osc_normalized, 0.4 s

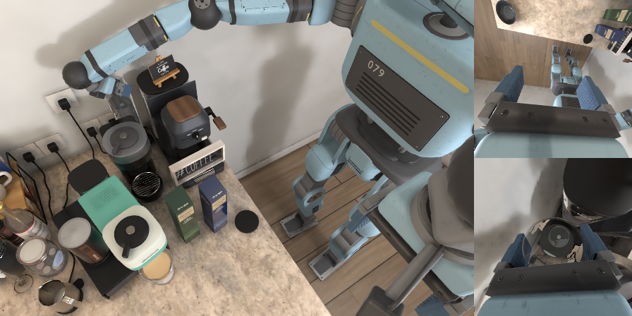R 723 -578 319, -51 -35 -79, -57 82 1, 86. L 580 298 729, 0 0 -100, 0 -100 0, 94. Camera 787 286 1076, -30 -46 -84, -86 52 2

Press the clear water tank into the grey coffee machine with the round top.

[-0.040, -0.010, -0.212, 0.000, 0.000, 0.000, -0.51, 0.000, 0.000, 0.000, 0.000, 0.000, 0.000, -1.00]
